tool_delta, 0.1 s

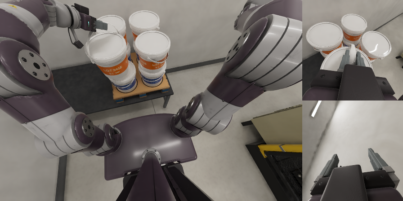R 396 52 513, 39 -61 69, 36 79 49, 94. L -233 294 521, 43 58 70, 85 1 -53, 21. Base. Camera 902, 0 92 40, 100 0 0

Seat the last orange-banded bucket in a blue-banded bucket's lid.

R499500500500500500500 L500499500500500500480 B495489499
